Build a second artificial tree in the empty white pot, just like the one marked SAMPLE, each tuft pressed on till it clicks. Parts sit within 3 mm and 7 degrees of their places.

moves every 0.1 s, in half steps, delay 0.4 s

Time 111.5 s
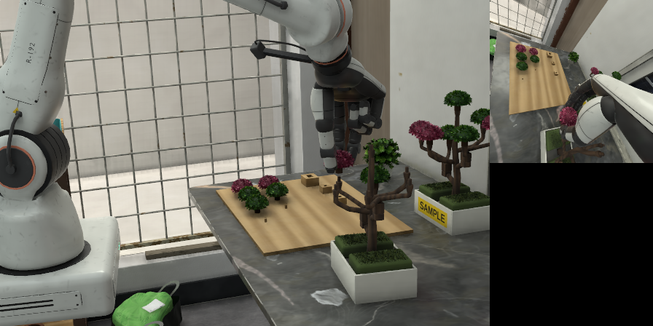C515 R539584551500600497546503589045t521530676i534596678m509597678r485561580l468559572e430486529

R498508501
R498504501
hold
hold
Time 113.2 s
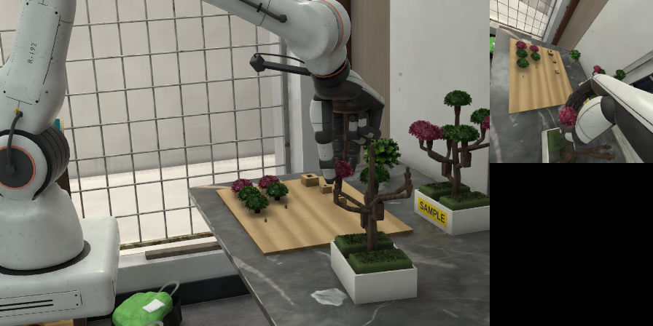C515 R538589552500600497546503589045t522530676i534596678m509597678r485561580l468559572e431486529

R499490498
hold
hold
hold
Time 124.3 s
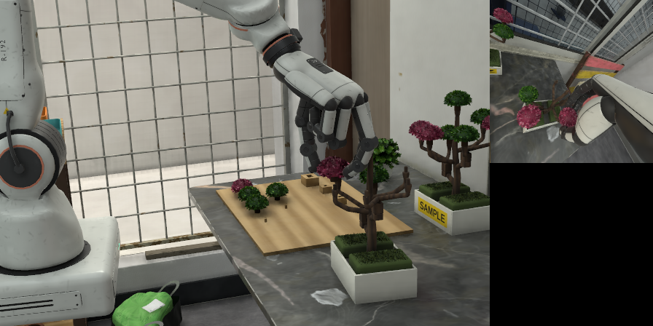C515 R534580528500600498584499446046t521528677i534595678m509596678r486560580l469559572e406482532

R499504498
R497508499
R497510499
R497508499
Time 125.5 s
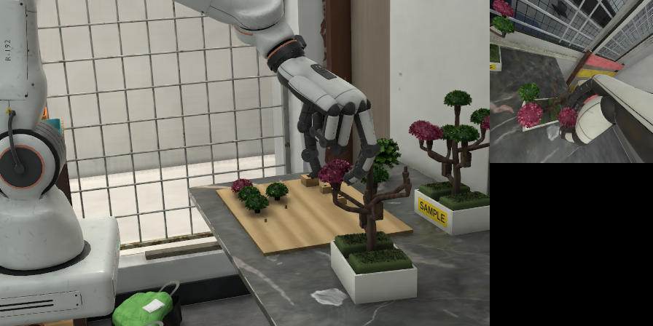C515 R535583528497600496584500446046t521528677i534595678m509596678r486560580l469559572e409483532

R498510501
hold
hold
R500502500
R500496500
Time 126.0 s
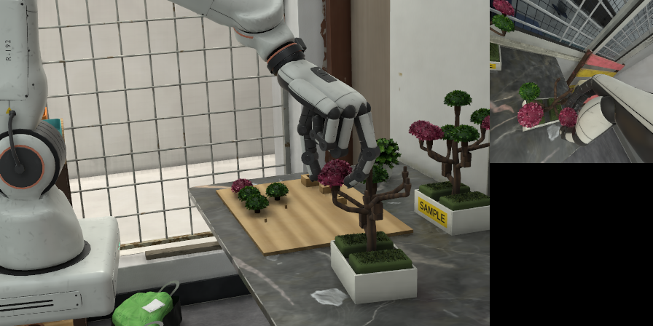C515 R535584528497600496584500446046t521528677i534595678m509596678r486560580l469559572e410483532

R499494498
R499490498
hold
hold
hold
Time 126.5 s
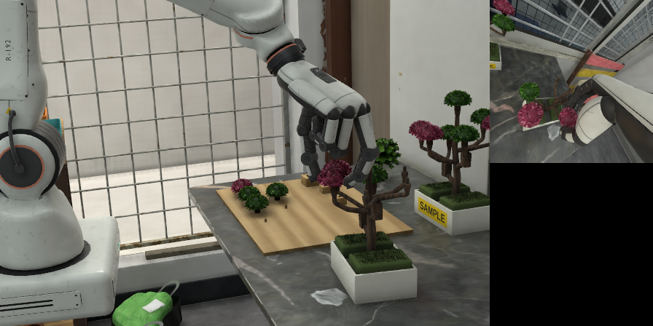C515 R535584528497600496584500446046t521528677i534594678m509596678r486560580l469559572e410483532

R499502498
R497506499t502517497i499494499
R497506499
Rt501513498i499495499m499493498
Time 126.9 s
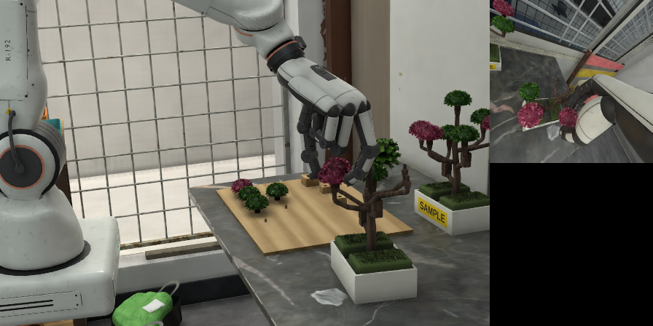C515 R535583528497600496584500446046t521528677i534594678m509596678r486560580l469559572e409483532

Rt500504499i500498499m500498499
Rt499499500i500500499m500501500
Rt500499500i500501500
R500500500t500499500i500502500m500502500
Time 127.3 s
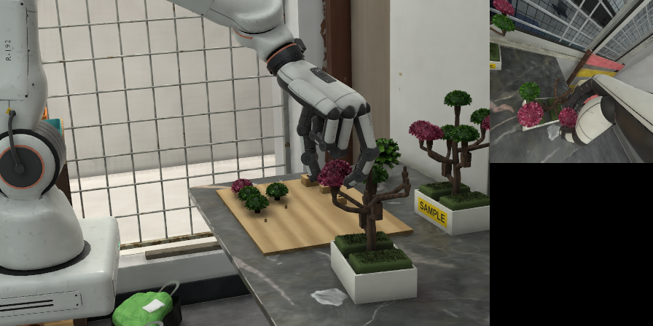C515 R535584528497600496584500446046t521528677i534595678m509596678r486560580l469559572e410483532

Rt500498500i500503500m500503500
Rt500495500i500507500m500508500r500499502l500499502
Rt500496500i500510500m500509500r500496504
Rt501500500m500506500r500498508l501498507
Rt501503500r500499506l501499505
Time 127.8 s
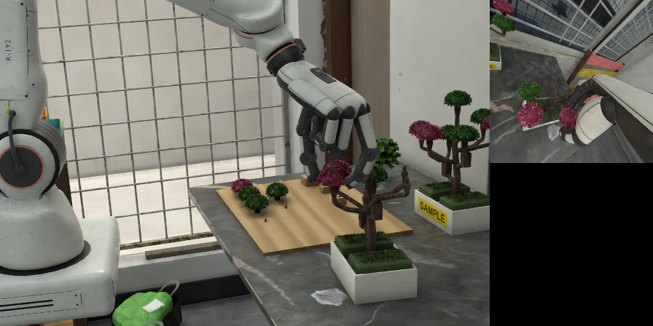C515 R535585528497600496584500446051t521525677i534597678m509599678r486560580l469559572e410483532

R499496498t500504500r500500504
R499482498t500502500i499500500r500500503l501498504
R498464501t500501500r500500503l501498504
R491450505r500500503l501499504
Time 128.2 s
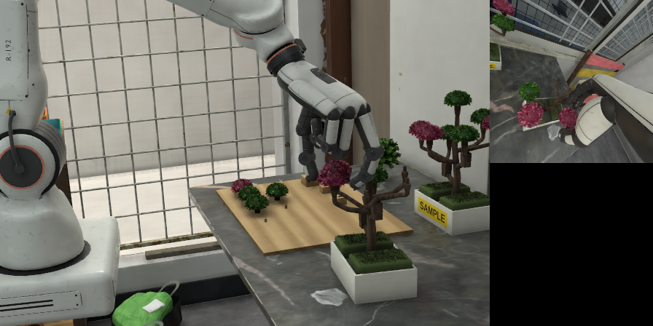C515 R535585528497600496584500446062t521523677i534607678m509607678r486558587l469557579e410483532

R482448512r500500503
R459458529r500500503
R440472549501498502500l500500501
R431488565502496504500
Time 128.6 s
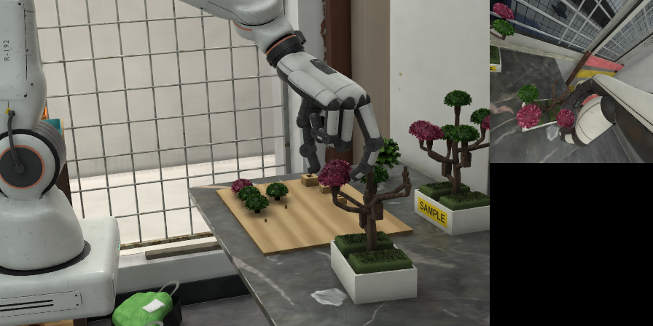C515 R534578528498600496584500446060t521525677i533607678m509607678r486557591l470555583e407482532

R433504573502496504500
R445522582503494505500
R460534590505490504500
R477542592504488503500
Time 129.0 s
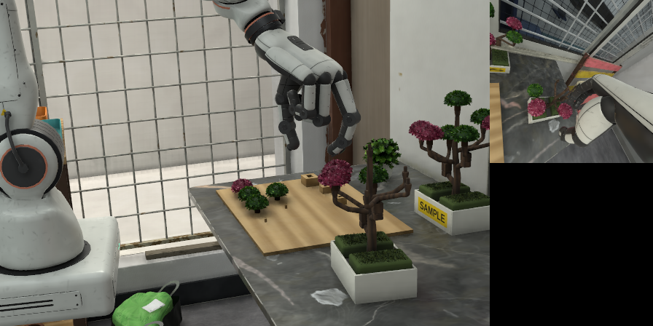C515 R523571538498600496585500447060t521526677i533607678m509607678r486557594l470555585e396483529

R485546594504488503500
R490548594504488503500
R493548592504488500500
R490550594504490500500
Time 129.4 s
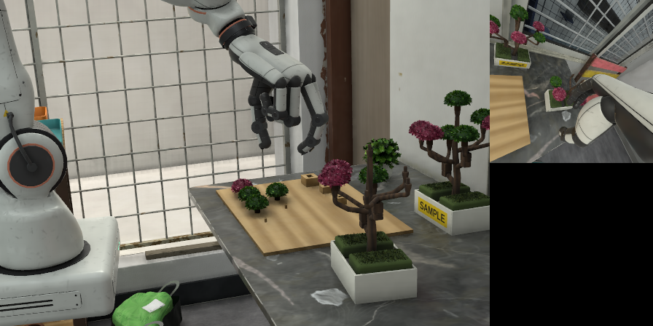C515 R514577557498600497588500452060t521526677i533607678m509607678r486557594l470555585e395483527

R482550589504490500500
R479552587504490500500
R478554585504490498500
R476556586504490498500
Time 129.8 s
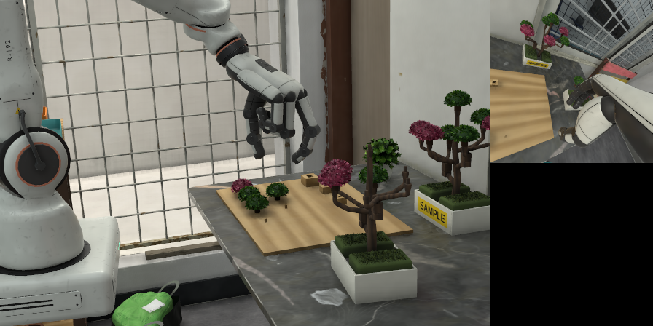C515 R512588578498600497591501459060t521526677i533607678m509607678r486557594l470555585e405482531

R472554583504490500500
R473552581504490500500
R473550581504490500500
R475544571504492498500
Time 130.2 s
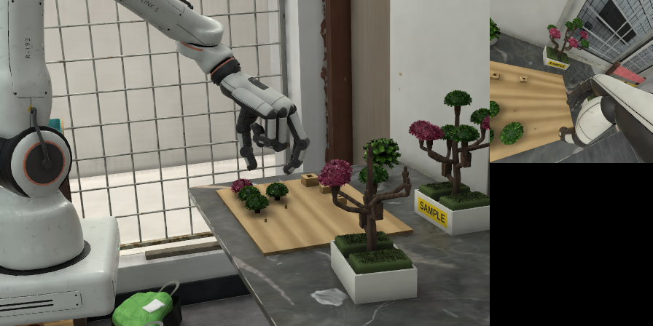C515 R508599597499600498594500466060t521526677i533607678m509607678r486557594l470555585e414483540

R477540558504494498500
R487534534503496501500
R496530514
R499518503
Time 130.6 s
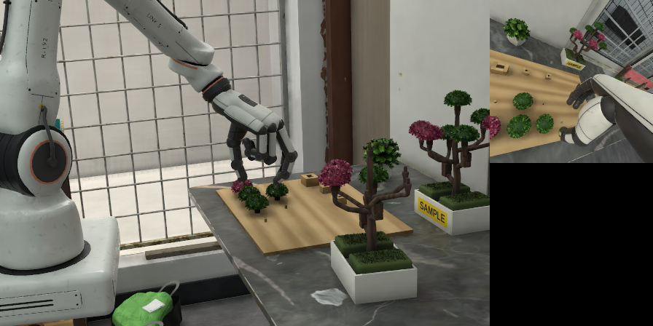C515 R503610615500600499596499472060t521526677i533607678m509607678r486557594l470555585e420486551

hold
hold
hold
hold
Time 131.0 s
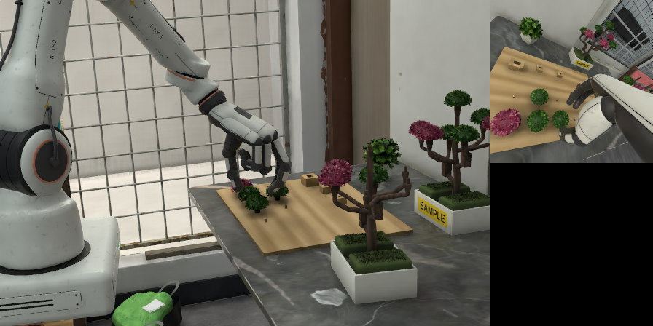C515 R501617620500600499596500473060t521526677i533607678m509607678r486557594l470555585e422488557

hold
R501498497
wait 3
R502516499
R502532499
R502536499
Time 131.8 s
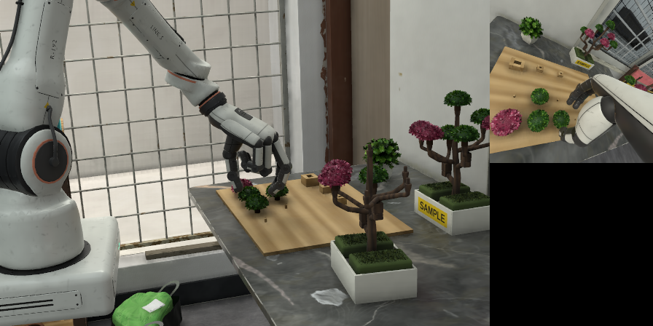C515 R501617620500600500596500473060t521526677i533607678m509607678r486557594l470555585e422488557

R500528500
R500520500
R498512501
R500506500
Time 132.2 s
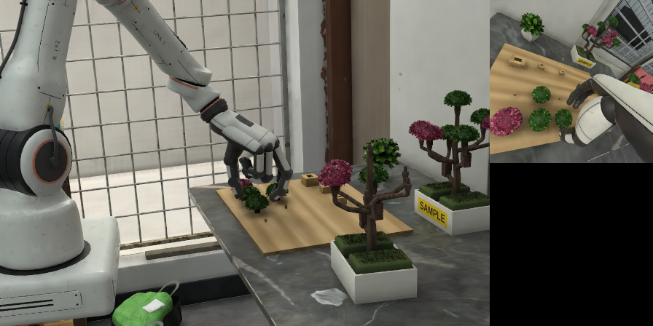C515 R502622620500600500596500474060t521526677i533607678m509607678r486557594l470555585e425489560

hold
hold
Rt500503500i500498500m500497500
Rt500505500i500496500m500495500
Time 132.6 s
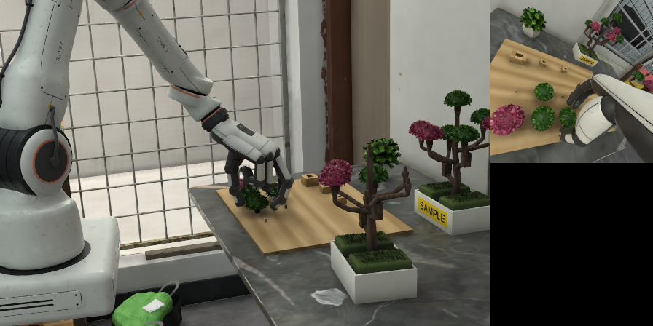C515 R502626620500600500596500473060t521526677i533607678m509607678r486557594l470555585e426490562

Rt500505500i500496500m500495500
Rt500499500i500496500m500495500
Rt500499500i500496500m500495500
Ri500496501m500495500
Ri500496501m500494500
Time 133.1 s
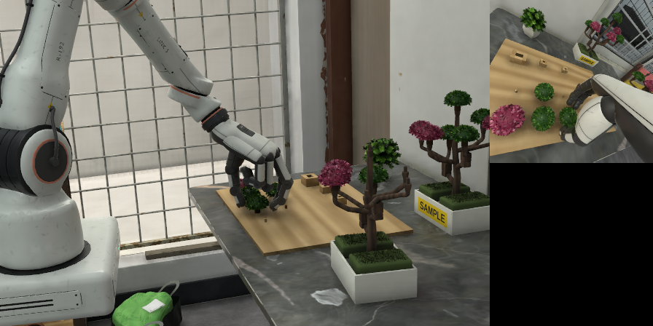C515 R502626620500600500596500473054t521528677i533604678m509603678r486557594l470555585e426490562

Ri500495500m500499500
R499496498i500493500
R499484498t500502499i500498499m500498499
R500466496t500508499i500497499m500495499r500500499l500500499
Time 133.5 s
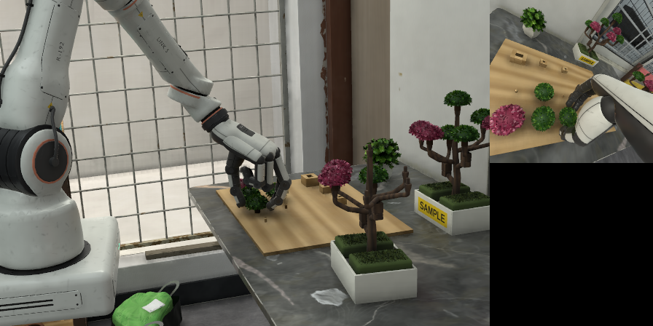C515 R502626620500600500596500473050t521527677i533599678m509598678r486557594l470555585e426490562

R504446482502506499500t501514498i499495498m500493498r500500496l501500496
R512436464500512500500t501518497i499492498m500492497l501501496
R523432442498518501500r500500496l501501496
R530436429498522501500r500500496l501501496
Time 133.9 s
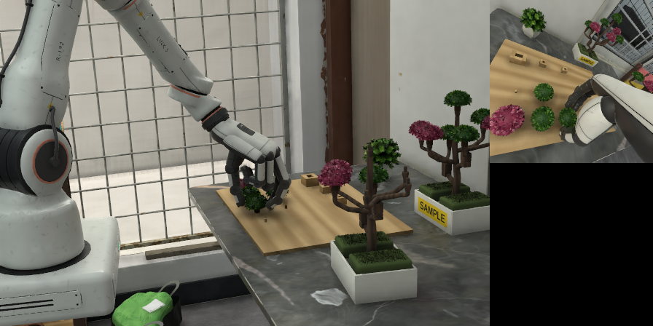C515 R502624620500600500596500473048t521527677i534596678m509597678r486557594l470555585e425489560

R534434420497526499500r500500496
R535438417497526499500r500501496l500501497
R535440417497526499500r500501496l500501497
R536440415497526499500
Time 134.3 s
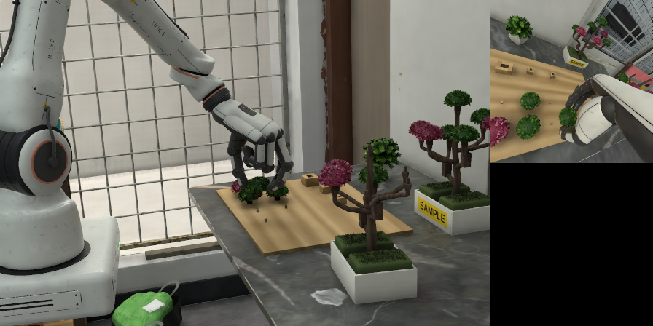C515 R505610611500600500593500464046t521529676i534595678m509596678r486557589l470556580e420486550

R532444417497524499500r499501496l500501497
R532442412496524500500
R529442411496524500500
R530442413497524499500t502516497r500502498l500501499
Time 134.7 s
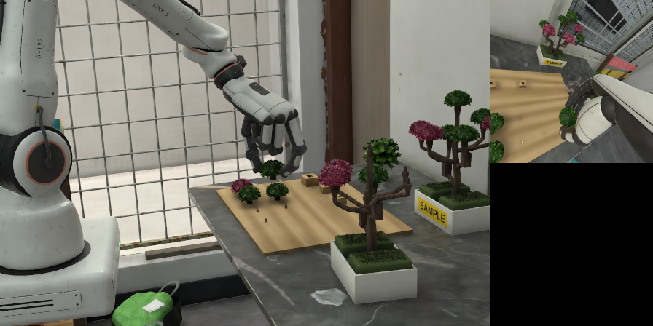C515 R513597594500600500584500447046t521529676i534595678m509596678r486558584l470557575e416484542

R529444411497524499500
R529448411497522499500
R532452408497522499500
R532458408498522501500
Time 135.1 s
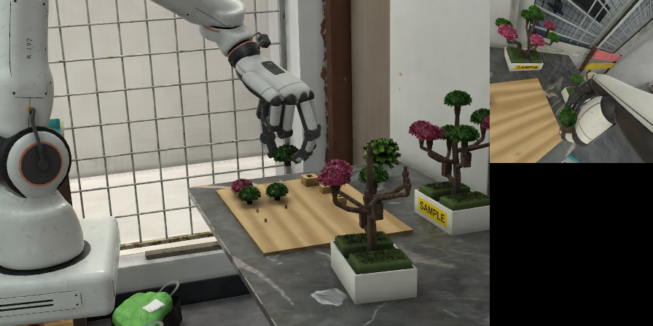C515 R519584575500600499574499432046t521529676i534595678m509596678r486559581l469558573e413483537

R534464407498524501500
R536470408497524499500
R539476404497524499500
R541482400497526499500
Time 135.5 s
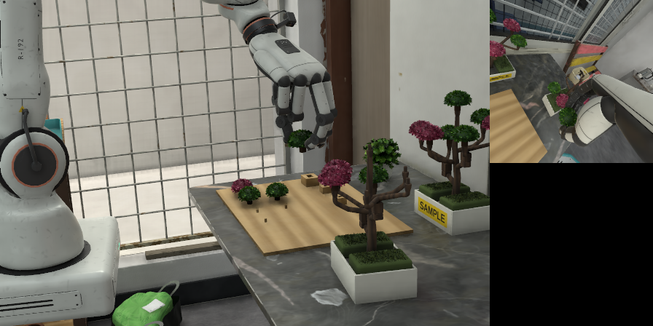C515 R526573555499600499561500421046t522529676i534595678m509596678r486560580l469559572e412483535

R541488400497526499500
R542496397499528498500
R538508402499526498500
R534522411497524499500
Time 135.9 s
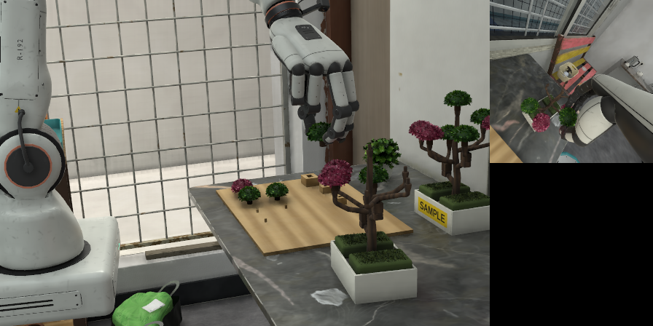C515 R533567535499600500546501411045t522529676i534595678m509596678r486560580l469559572e417483535

R523534442497516499500
R513542470496510497500
R504534491
R499526498
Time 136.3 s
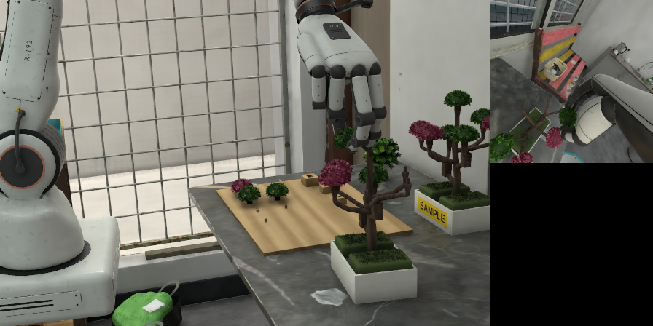C515 R542567514498600501528502404045t522529676i534595678m509596678r486560580l469559572e428486533

R497514499
R497508499500500500500
hold
hold
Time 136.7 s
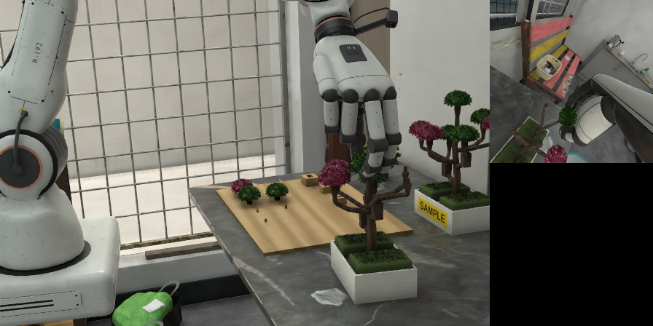C515 R544575508499600500522500402045t522529676i534595678m509596678r486560580l469559572e432487533

hold
hold
hold
hold
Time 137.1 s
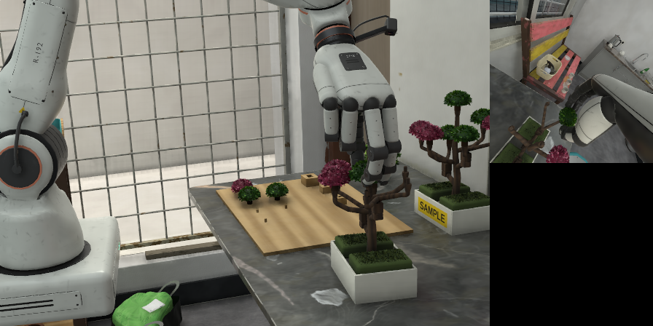C515 R544577508499600500522500402045t522529676i534595678m509596678r486560580l469559572e432487533

R497498499
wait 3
R499500498501500502500
R498500496504500503500
R500502496505500504500
R499500494505500504500
hold
R499498498
R498502501
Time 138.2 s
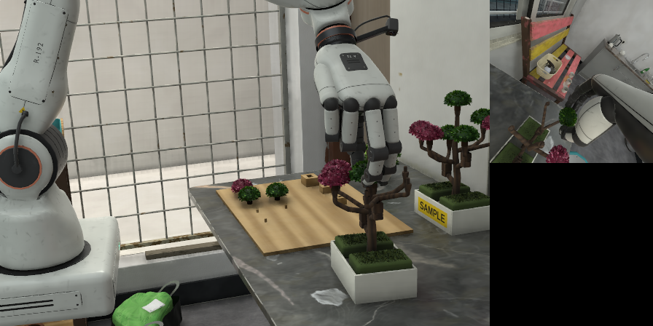C515 R544577508498600502522502402045t522529676i534595678m509596678r486560580l469559572e433487533

R497506499
R497508499
R497508499
hold
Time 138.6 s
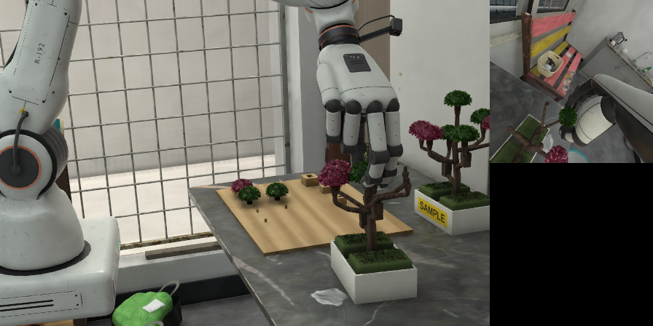C515 R544578507496600503522504402045t522529676i534595678m509596678r486560580l469559572e434487533

hold
hold
R497504499
R499510498
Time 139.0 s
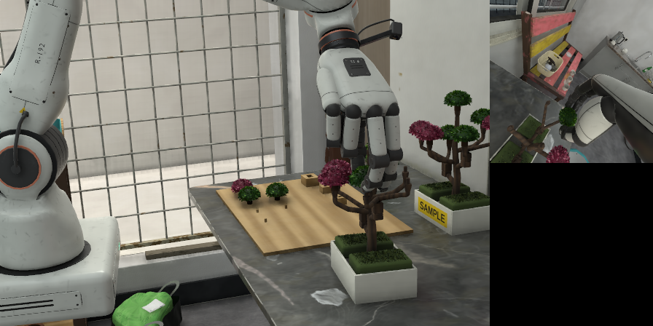C515 R544580507496600503522504402045t522529676i534595678m509596678r486560580l469559572e434487533

R499512498
R497510499
hold
hold
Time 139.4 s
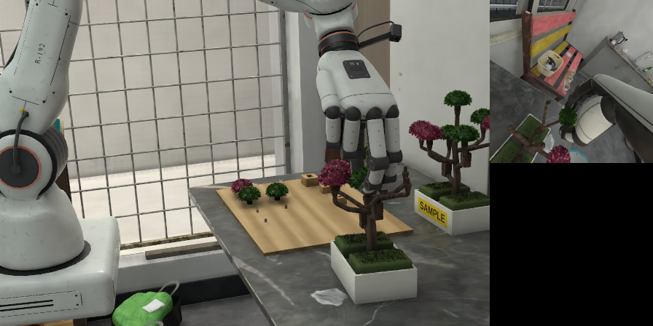C515 R544581507496600503522504403045t522529676i534595678m509596678r486560580l469559572e435488533

R498498501
R498494501
R498490501
R500488500
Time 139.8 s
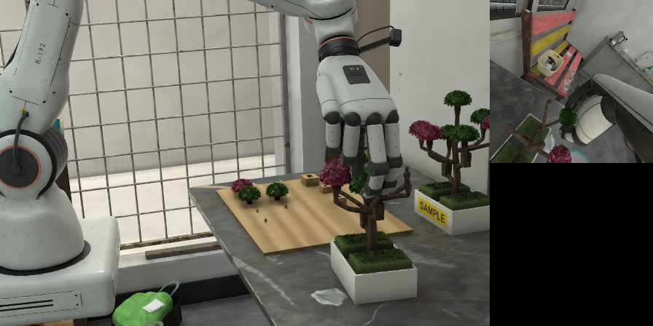C515 R544582507496600503522504402045t522529676i534596678m509596678r486560580l469559572e435488532

hold
hold
R497498499
hold
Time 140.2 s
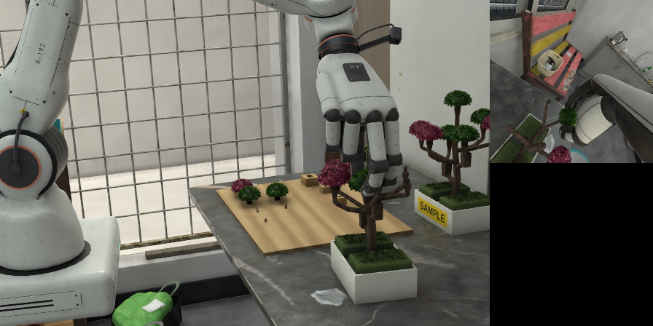C515 R544580507496600503522504402045t522529676i534596678m509596678r486560580l469559572e434487533

hold
R497502499
R499506498t500516498i499491498r499501500
R500506500
R498502501t500512498i499494498m500494498
Rt501504499i499498499m500498499r501500500
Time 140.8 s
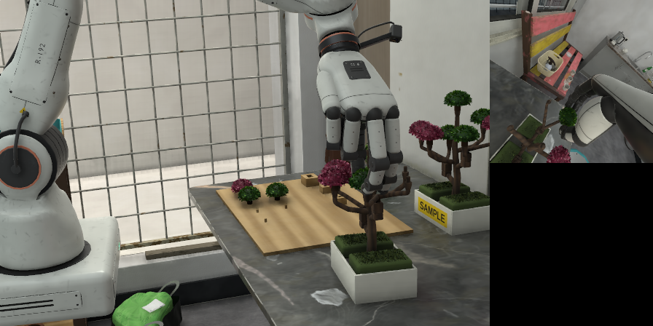C515 R544580507496600503522504402045t522529676i534596678m509596678r486560580l469559572e434487533

Rt501500500i500501500m500501500
Rt501499500i500502500m500501500
Rt500499500i500502500m500502500
Rt500498500i500502500m500502500
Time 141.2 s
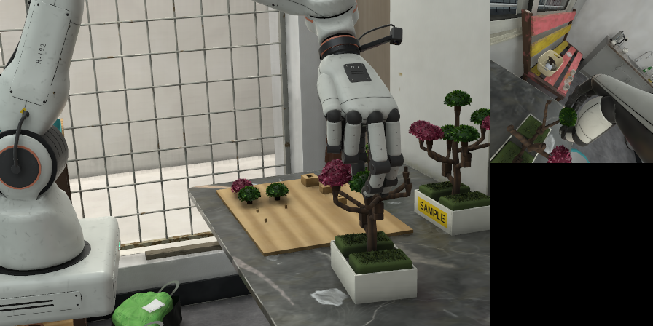C515 R544581507496600503522504402046t521529677i534595678m509596678r485561580l469559572e435488533

Rt500495500i500507500m500508500r499499502l500499502
Ri500509500m500509500r499498506
Rt500499500m500506500r499498504l501497507
Rt500502500r500498509l501498504
R497496499t500503500l501497505
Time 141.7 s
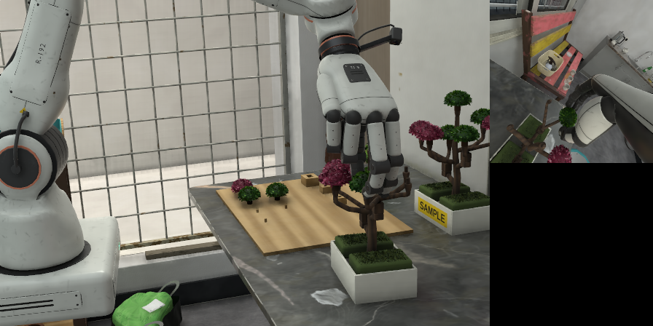C515 R544581507496600503522504402055t522525677i534600678m509601678r486560580l469559573e435488533

R497482499r500499506l501498504
R498464501r500500503
R498448505r500500502l501500502
R495440516500496500500l500501502
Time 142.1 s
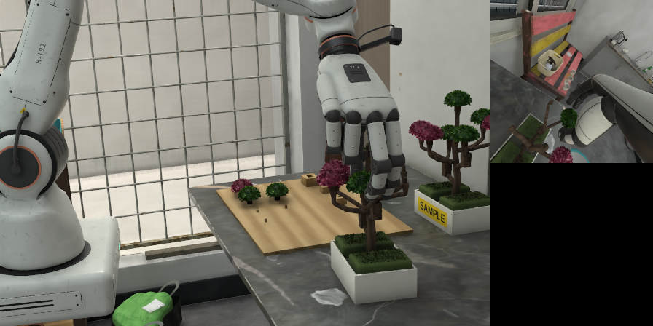C515 R544581507496600503522504402061t522525677i534607678m509607678r486557590l469556579e435488533

R492440543500492500500
R485448569501490497500l500501502
R481464590501486497500
R478480598502484499500
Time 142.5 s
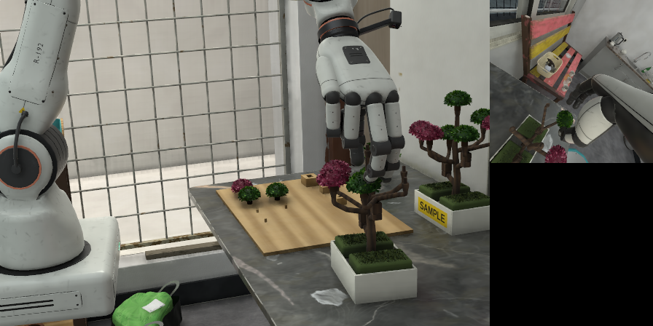C515 R544571509496600503523504403060t522526677i534607678m509607678r486557593l470555583e432487533

R478492603502486499500
R479502604502486499500
R479512604502486499500
R478520603504488498500
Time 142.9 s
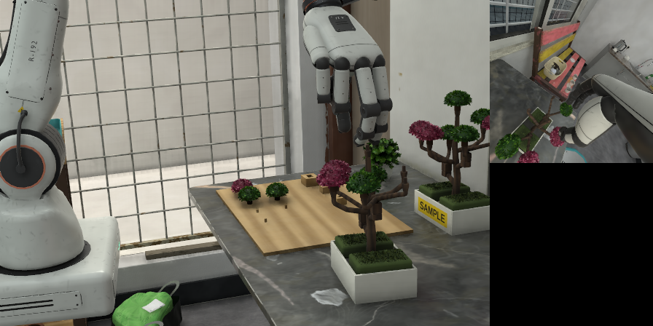C515 R541563527498600503532503405060t522526677i534607678m509607678r486557594l470555585e426485535

R477528601504490500500
R475536600503490501500
R476542595503490501500
R477544592503492501500
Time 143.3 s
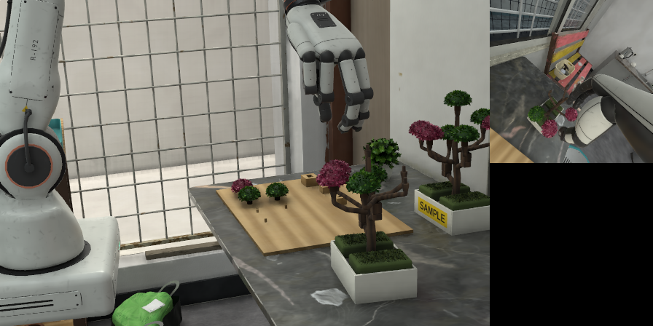C515 R537565550500600502541502409060t522526677i534607678m509607678r486557594l470555585e424485539

R478548594503492501500
R477548592502492499500
R475548593502490499500
R474544591502490499500
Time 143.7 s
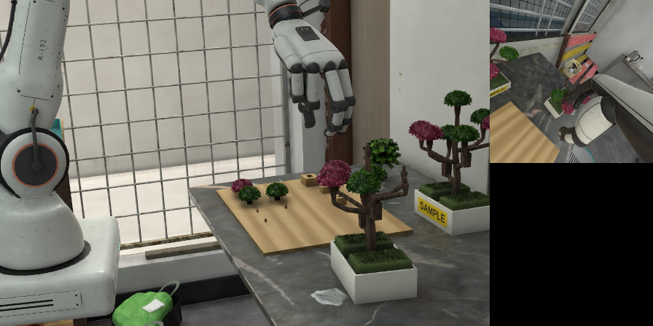C515 R532574572499600502547503412060t522526677i534607678m509607678r486557594l470555585e426486544

R473544589501488502500
R474542587501488502500
R473544589502488499500
R474542587502488499500
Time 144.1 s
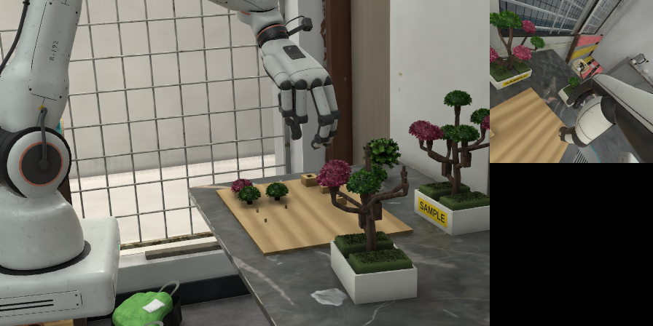C515 R527584593500600502553501415060t522526677i534607678m509607678r486557594l470555585e430489553

R472544590502488499500
R471542589502488499500
R471548589502488499500
R474552582502488499500
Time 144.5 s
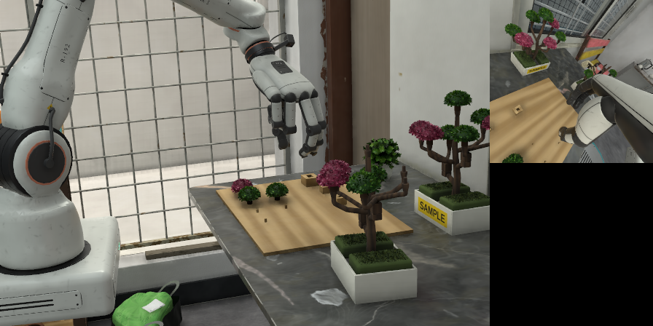C515 R522594613499600500561501420060t522526677i534607678m509607678r486557594l470555585e433493563

R478558569501488502500
R485558552503492501500
R491552530
R494540510502498499500
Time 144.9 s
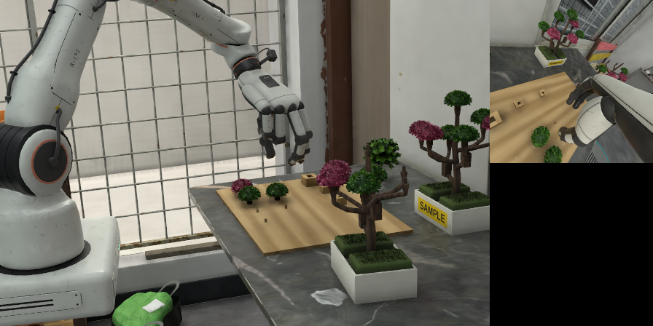C515 R516605632500600499567499426060t522526677i534607678m509607678r486557594l470555585e435500575

R498520501
R499506498
R501498497503500501500
hold
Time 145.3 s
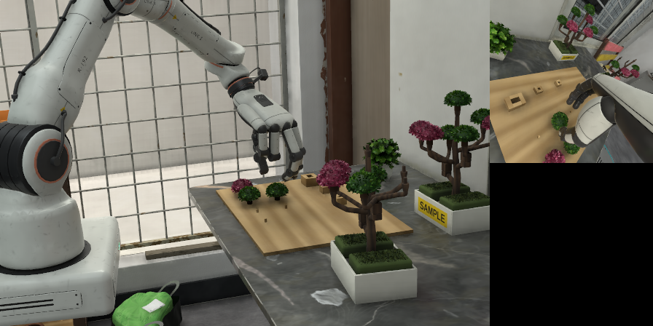C515 R514616640500600499570499429060t522526677i534607678m509607678r486557594l470555585e437506582

hold
hold
hold
R498498496
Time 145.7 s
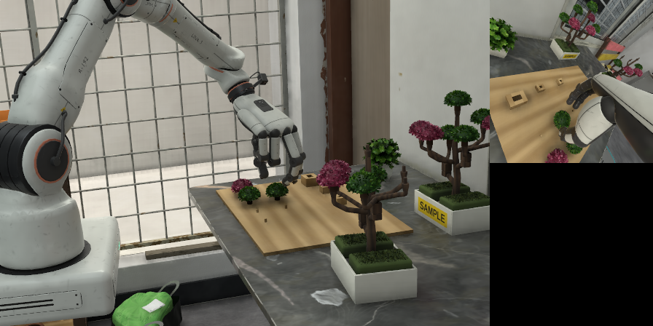C515 R514617640500600500570500429060t522526677i534607678m509607678r486557594l470555585e437506582

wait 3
R499514498
R499530498
R497534499
R497526499
R499518498
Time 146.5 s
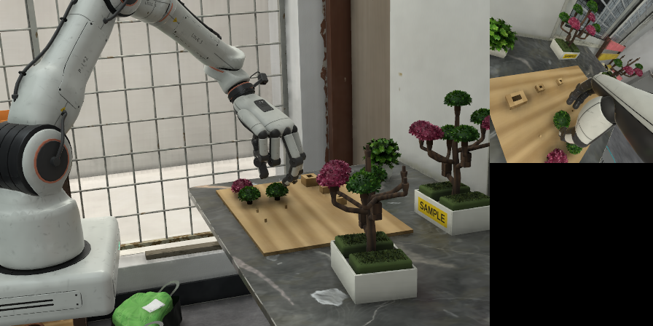C515 R514618640500600500570500429060t522526677i534607678m509607678r486557594l470555585e437506582

R501512497
R499506498
hold
hold
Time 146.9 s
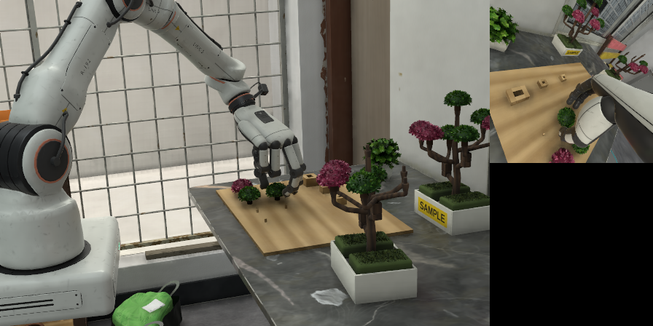C515 R514625640500600500570500429060t522526677i534607678m509607678r486557594l470555585e439508584

R499498498t500503500i500498500m500497500
Rt500505500i500496500m500495500
Ri500496500m500495500
Rt500504500i500496500m500495500
Rt500499500i500496500m500495500
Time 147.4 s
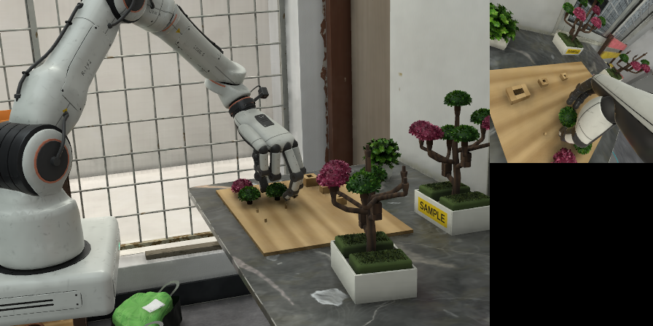C515 R514626640500600500570500429060t522526677i534607678m509607678r486557594l470555585e439509585

Ri500496500m500495500
R499498498i500496500m499500500
Ri500496500m500501500
R499496498i500496500
